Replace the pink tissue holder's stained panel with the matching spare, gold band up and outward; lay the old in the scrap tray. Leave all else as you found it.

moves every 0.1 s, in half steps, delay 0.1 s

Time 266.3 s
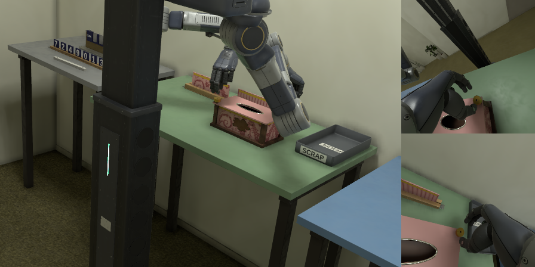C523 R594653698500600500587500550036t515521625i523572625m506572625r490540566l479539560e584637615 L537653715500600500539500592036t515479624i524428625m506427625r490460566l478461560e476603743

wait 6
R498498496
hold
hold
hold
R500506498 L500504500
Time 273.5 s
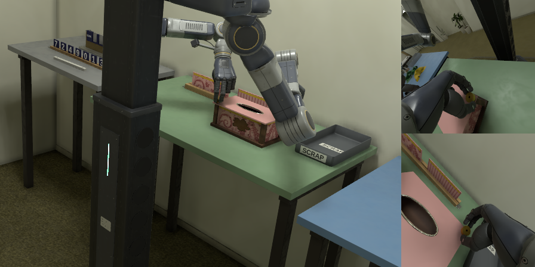C523 R595661698500600501556500583024t515527624i524567625m506565625r490540566l479539560e584638602 L537662716500600500495499600023t515473624i524435625m506435625r490460566l479461560e464609741

R500500498498516498500i500497501m500500499 L500500498500516500500i499502499m500501499
R500500498498464500500t501506499i499500500m500497499l500500499 L498500498500464498500t500488497i499506498m500505498r500500497l500500498e466510498
R498500498498422500500t501515497i499496499m499493498r500500497l500500497e526482455 L498500498502422498500t501481494i498510497m500509496l501500497
R498500496500404500500t502522493i499493497m499489496l501500497 L498498498502402500500t501479493i498510497m500509496r500500497
R500500496500402500500t501522492i499492497r500500497 L500498498500402500500t502479493i498511497m499511496r500500497l501499497
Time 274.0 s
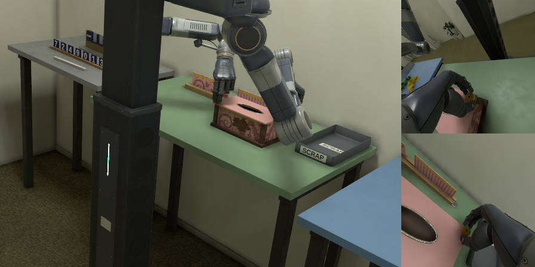C523 R595662698500600499554500584020t516528624i523563625m506563625r490540565l478539559e585638602 L537662716500600501492499600018t515471624i524438625m506436625r490460564l479461558e462609742

R502500498500402502500t500522493i499491498m500487495r500500497l501501498 L500498498498402498500r500500497e414530467
R502500500500402502500t499520493l501500498 L500498500500402498500r500500497l500500498
R502500500500402502500r500500497l500500498 L500500500500402500500r500500497l500500498
R502500500500400500500t498520493i499493497m500488495r500500497l500500498 L500500500500404500500t502482494i498509497l500500498
R502500500500400500500t498518494i499494497m500490496l500500498 L498500500500404500500t502484495i498508497m500510496r500499497l500499498
